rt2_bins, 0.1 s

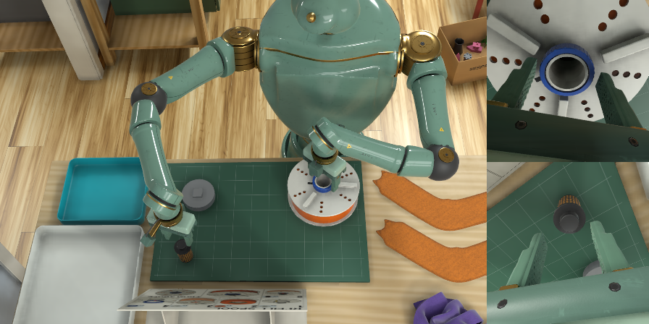R 601 -354 135, 0 0 -100, -24 -97 0, 50. L 375 8 99, -1 0 -100, 61 80 0, 68. Base. Camera 1274 23 1571, -53 -14 -83, -12 99 -9

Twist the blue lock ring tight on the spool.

0 128 128 128 128 128 128 139 128 128 127 128 128 133 98 128 128 128
